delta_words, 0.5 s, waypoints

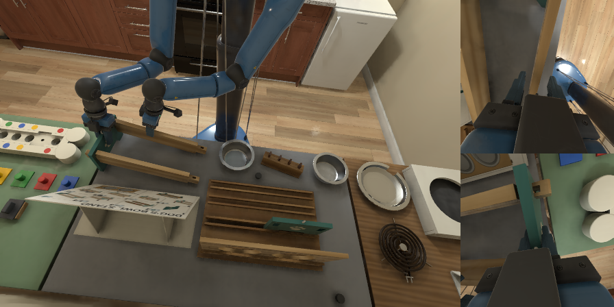R -445 735 481, -9 97 -24, -99 -5 15, 21. L -264 710 532, -26 97 4, 15 0 99, 46. Base. Camera 833, 7 86 51, 100 -8 0

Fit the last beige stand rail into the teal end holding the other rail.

R right 12 down 1 near 2 tipaway 1 tipleft 5 close 21 L right 2 up 13 tipaway 0 B501501500
